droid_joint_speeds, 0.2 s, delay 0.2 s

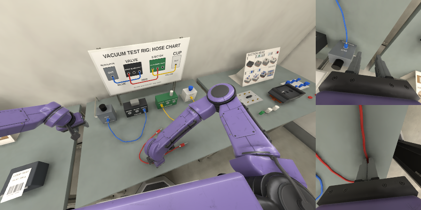R joints 94 16 55 125 -89 -71 19, 269 -28 19, 0 0 -100, -91 -41 0, 6. L joints 158 46 4 124 83 49 -123, 470 344 179, 29 10 -95, -34 94 0, 40. Torso joints 805. Base. Head -10 50. Camera 126 -14 696, 63 -11 -77, -18 -98 0

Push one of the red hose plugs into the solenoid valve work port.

[0.03, 0.09, -0.05, 0.05, -0.06, 0.04, -0.13, 0.94, 0.00, 0.00, 0.01, 0.00, 0.00, 0.00, 0.00, 0.57, 0.000, 0.000, 0.000, 0.00, 0.00, 0.00]
